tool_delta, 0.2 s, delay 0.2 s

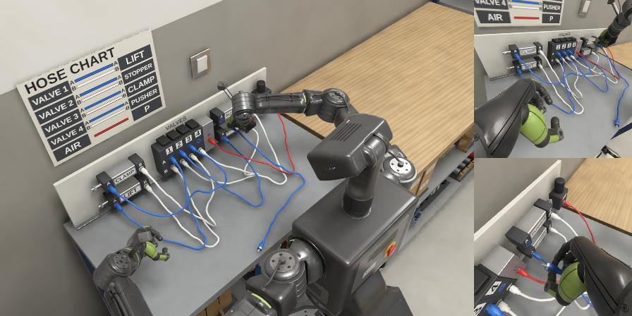R -59 981 1148, -51 85 9, 59 28 76, 3, tips 18 33 106, 18 57 108, 7 45 63, -10 43 56, -22 42 51. L -231 968 660, 60 74 31, 46 0 -89, 14, tips 17 -26 106, 17 -68 108, 6 -43 74, -10 -40 66, -22 -39 60. Base. Camera 1147, -3 70 72, 100 4 0

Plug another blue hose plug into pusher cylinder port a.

R522542543508505522497t502515492i504483490m500500500r500500500l501500500 L500500500500500500501t500500500i500500499m500500500l500500500 B500500500
